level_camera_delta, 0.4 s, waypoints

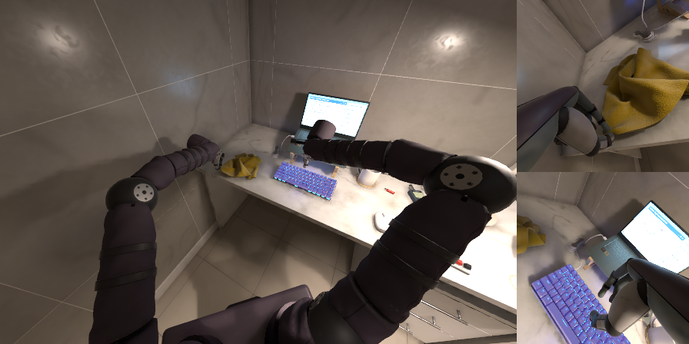R 223 521 644, 0 100 1, 17 -1 98, 13, tips 15 21 139, 15 62 140, 7 35 78, -9 32 68, -22 32 61. L -214 621 716, 0 100 1, -20 1 -98, 0, tips 15 -32 140, 15 -47 141, 7 -36 77, -8 -32 67, -22 -32 60. Camera 667, 0 67 74, 100 0 0

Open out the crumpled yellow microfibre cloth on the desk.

R387514505501488500504t500498501i500503501m500500502r500500502l500500502 L448470526499474500500t501484495i502513494m500500494r500499494l500498495
